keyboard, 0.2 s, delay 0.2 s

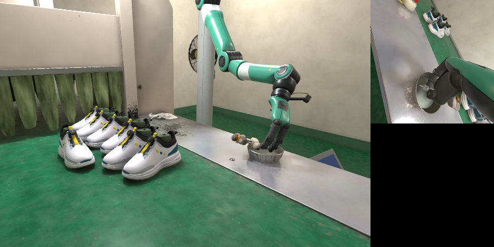R 296 304 741, -30 95 8, -26 0 -97, 9, tips 22 39 153, 35 67 155, 6 71 154. Camera 353, 0 29 96, 100 0 0

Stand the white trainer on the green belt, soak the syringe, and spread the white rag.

> f3 w1 x9 index 0 -1 -1
